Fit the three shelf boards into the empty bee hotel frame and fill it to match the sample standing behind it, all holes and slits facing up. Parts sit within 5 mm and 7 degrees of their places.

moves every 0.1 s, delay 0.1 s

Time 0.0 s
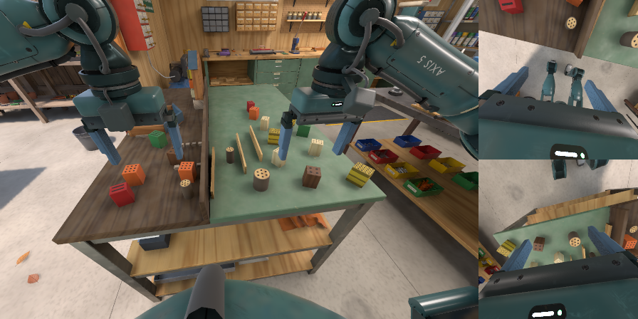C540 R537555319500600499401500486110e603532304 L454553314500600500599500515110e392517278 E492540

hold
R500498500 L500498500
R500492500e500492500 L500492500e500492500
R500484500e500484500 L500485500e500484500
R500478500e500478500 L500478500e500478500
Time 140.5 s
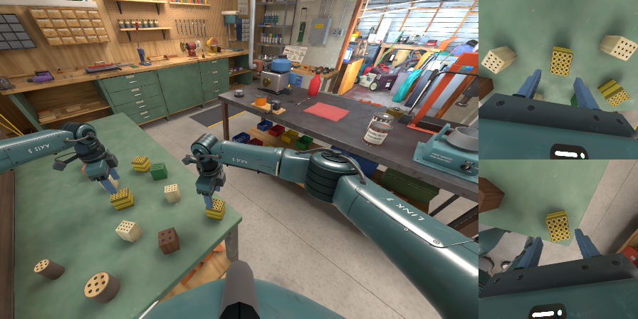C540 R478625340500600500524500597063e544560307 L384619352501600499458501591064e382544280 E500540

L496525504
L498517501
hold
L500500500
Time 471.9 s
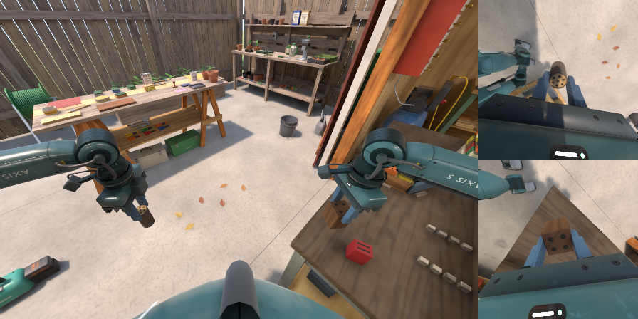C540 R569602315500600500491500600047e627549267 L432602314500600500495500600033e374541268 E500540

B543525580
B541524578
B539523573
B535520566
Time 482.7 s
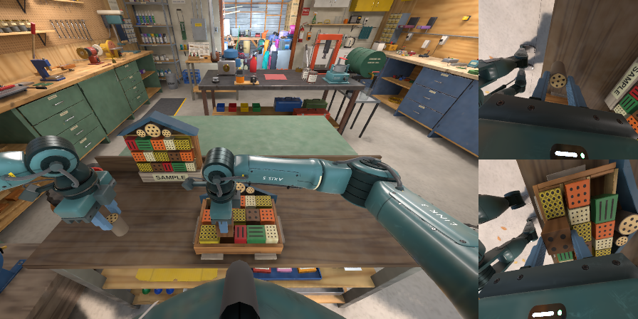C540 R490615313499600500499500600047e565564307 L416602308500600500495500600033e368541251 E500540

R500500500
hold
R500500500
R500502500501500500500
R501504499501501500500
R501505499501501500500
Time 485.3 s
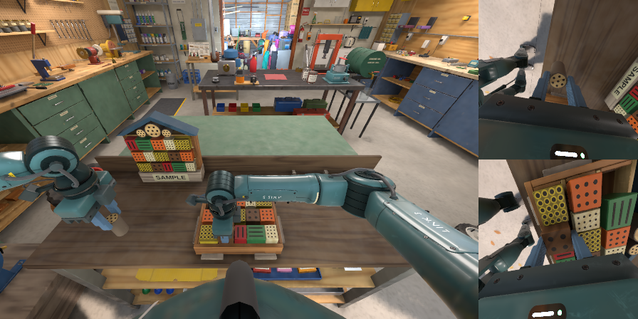C540 R490627312499600504500496600047e565569305 L416602308500600500495500600033e368541251 E500540

R500506500
R500506500
R499505500499500500500
R499505501498500500500
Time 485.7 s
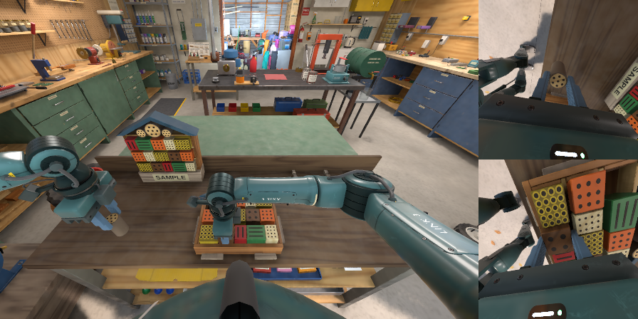C540 R490629313500600504500496600047e565570305 L416602308500600500495500600033e368541251 E500540

R500505501498500500500
R500506501498500500500
R500506501
R500505501499500500500
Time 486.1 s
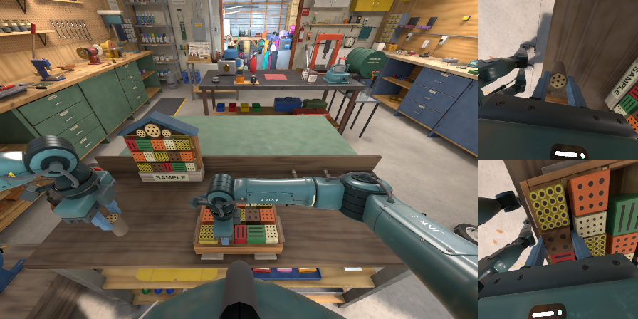C540 R490632313500600500500500600047e564571304 L416602308500600500495500600033e368541251 E500540

R500505501499500500500
R500503500
hold
hold
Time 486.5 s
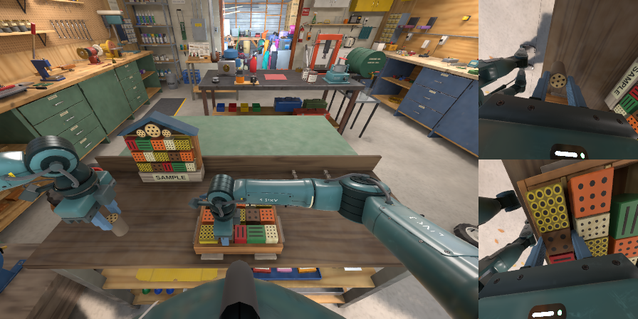C540 R490633313500600499500501600047e564572304 L416602308500600500495500600033e368541251 E500540

R500502499500500500515
R500502499500500500505
hold
hold
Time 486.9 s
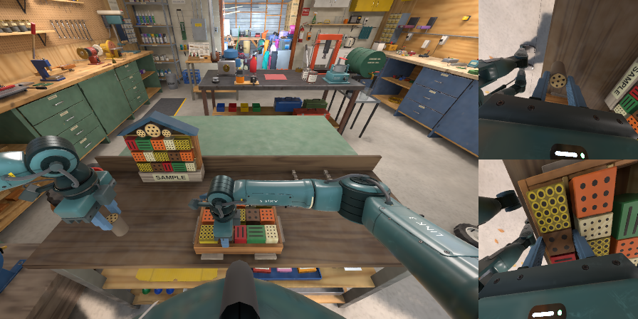C540 R490634313500600499500501600052e564572304 L416602308500600500495500600033e368541251 E500540

hold
R500498500
R500492500
R500484500
R501475500
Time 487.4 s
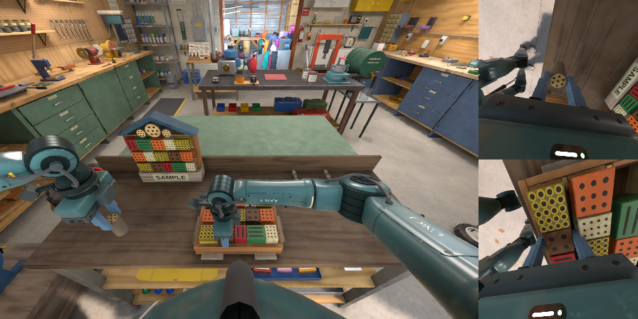C540 R490632313500600499500501600052e565571305 L416602308500600500495500600033e368541251 E500540

R503469500499500500512
R515470502
R529477504500498500500 L502500501
R543486507500497500500 L513500508
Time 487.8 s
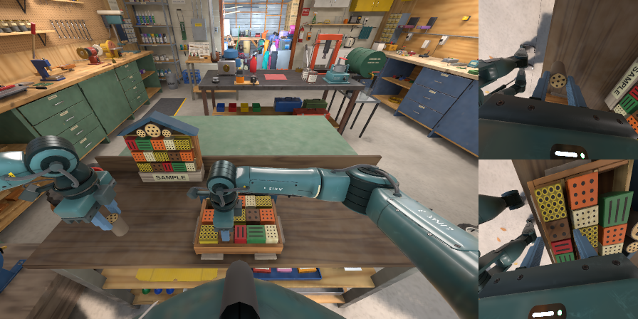C540 R494620313499600499500501600064e571565306 L416602308500600500495500600033e368541251 E500540

R551495508500496500500 L526500517
R554500509500496500500 L537501525500501500500
R555501509500497500500 L543501529e521498550
R555500508500497499500 L545501530e526498550
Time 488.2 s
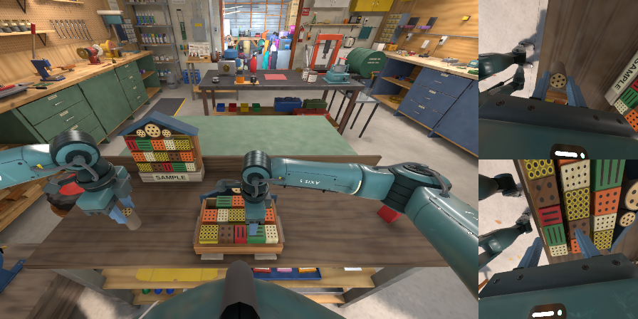C540 R515618317499600500494500600064e591562300 L427603316500600500495500600033e374541268 E500540

R554500508500496499500 L545500530500501500500
R554500508500496500500 L545501529
R555500508499496500500 L546501530501501499500
R555500508499497500500 L545501530501501499500
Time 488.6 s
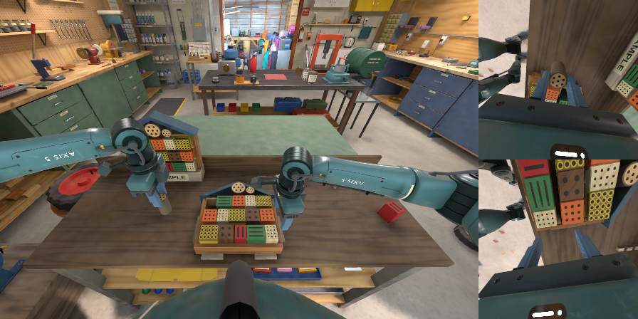C540 R538617320499600500489500599064e609558289 L446603328500600499496501600033e388542287 E500540

R555500508500497499500 L545501530
R553500508500496499500 L545501529
R554500508500496500500 L546501530501501500500
R555500508500497500500 L545500530
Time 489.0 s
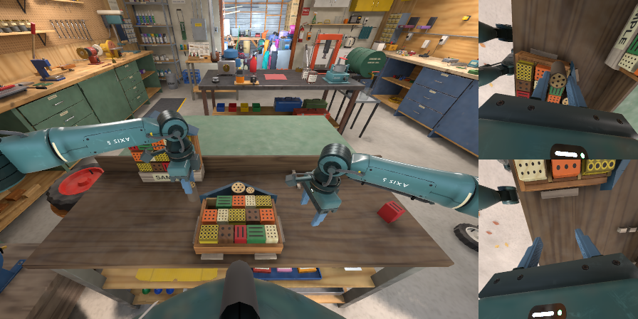C540 R561617324499600499483501599064e621554277 L465604341500600500497500600033e406543301 E500540

R554500508500497500500 L543501529500501500500
R555500508500496499500 L538504526
R554500508500496499500 L531509521
R554500508500496500500e510489482 L519517513
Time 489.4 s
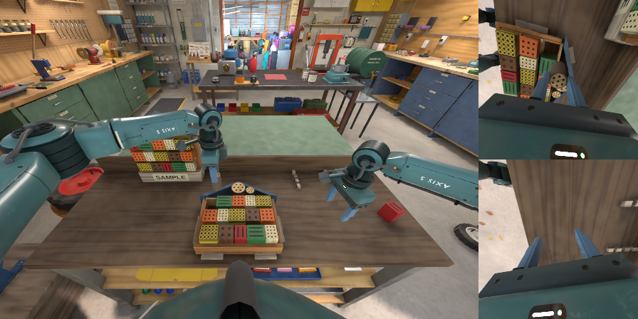C540 R583617328500600499478501598064e628551267 L482605353500600499499501600033e425545308 E500540

R554500508500496500500 L508522506
R554499508500497500500 L501515502
R553500508500497500500 L499506500
R555500508501496499500
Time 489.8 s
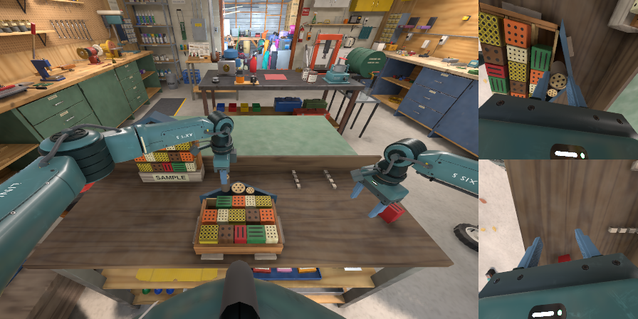C540 R606618331499600499474501596064e630548261 L486612355500600500499500600033e428548309 E500540

R554500508501496499500
R553499509500496500500
R552501509500496500500
R544508507
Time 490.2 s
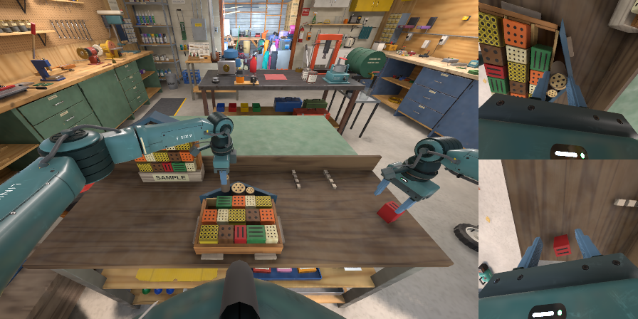C540 R629618335499600499468500595064e630549262 L485612355500600500499500600033e428548309 E500540

R533515505500498499500
R519523503
R508526502
R501518501
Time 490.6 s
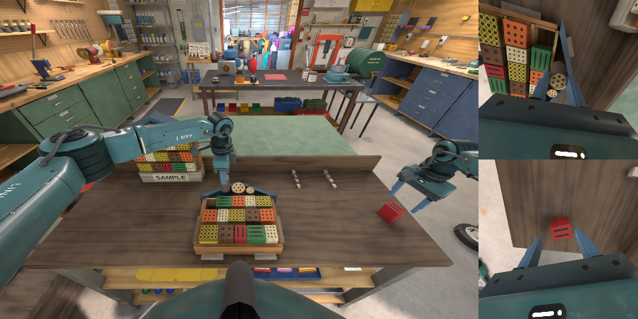C540 R641625337500600499466500594064e628552266 L485612355500600500499500600033e428548309 E500540

hold
hold
hold
hold
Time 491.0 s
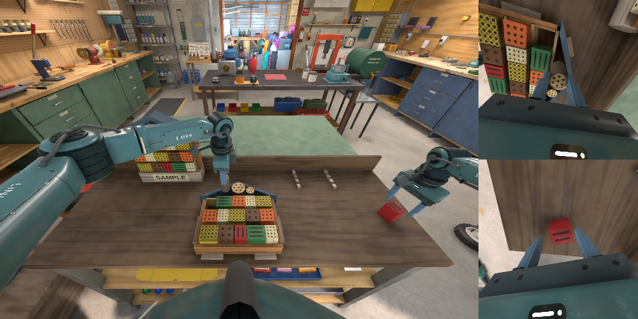C540 R641628337500600500466500594064e628553266 L485612355500600500499500600033e428548309 E500540

L500502501
L500504502
L501506502499500500500
L501506501
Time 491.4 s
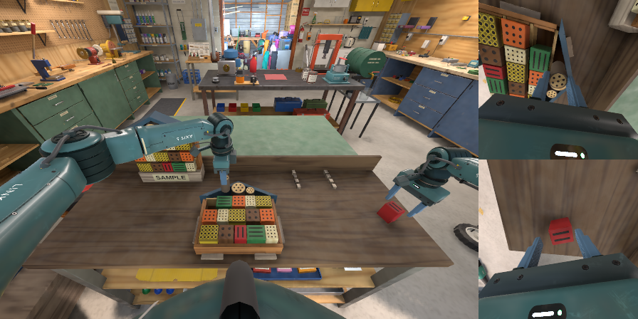C540 R641628337500600500466500594064e628553266 L485613356500600499499501600033e429549309 E500540

L500506500
L500506500
L500506500
L500506500
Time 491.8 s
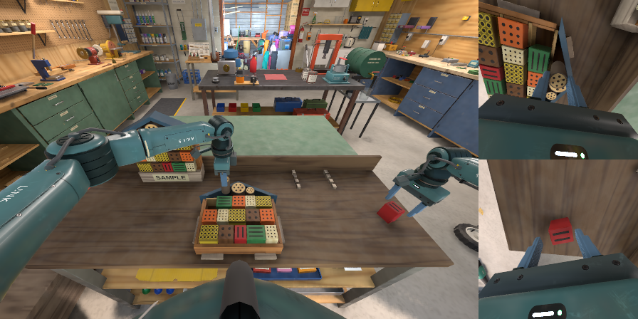C540 R641628337500600500466500594064e628553266 L486616356500600499499501600033e430550309 E500540

L500505500
L500505500
L500506501
L500506502
